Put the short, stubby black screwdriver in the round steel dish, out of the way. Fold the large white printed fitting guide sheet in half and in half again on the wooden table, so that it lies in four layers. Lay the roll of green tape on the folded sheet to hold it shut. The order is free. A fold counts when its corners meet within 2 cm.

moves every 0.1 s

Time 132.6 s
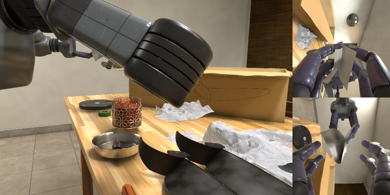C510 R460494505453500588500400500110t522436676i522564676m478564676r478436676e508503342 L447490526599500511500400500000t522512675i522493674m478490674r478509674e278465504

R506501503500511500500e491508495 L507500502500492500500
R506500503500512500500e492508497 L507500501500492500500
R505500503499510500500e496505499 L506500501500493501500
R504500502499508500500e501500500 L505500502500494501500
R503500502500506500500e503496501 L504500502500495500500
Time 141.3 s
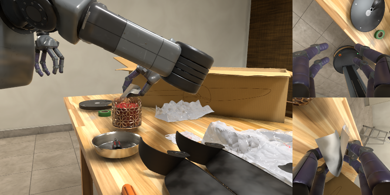C510 R480542518433571521433429522000t522489677i522507677m478510676r478491677e524508398 L377522554513599497591487460069t522544676i522456676m478456676r478544676e275455500

L477495510503498514500
L483496508502499510500e506491503
L490498505502499506500e503494501
hold
L500500499500500501500
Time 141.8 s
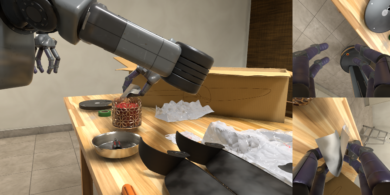C510 R480542518433571521433429522000t522489677i522507677m478510676r478491677e524508398 L370520557500600500593500462069t522544676i522456676m478456676r478544676e277452501

hold
hold
R499508500
R497519501
R498526501500500499500
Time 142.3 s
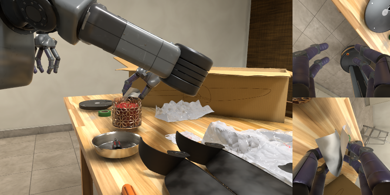C510 R480548518433571521433430522000t522489677i522507677m478510676r478491677e524509398 L370520557500600500592500462069t522544676i522456676m478456676r478544676e277452501

R500526500499500497500
R503523498499500495500
R506519497498500494500
R508517497498500493500
R507515498498500493500
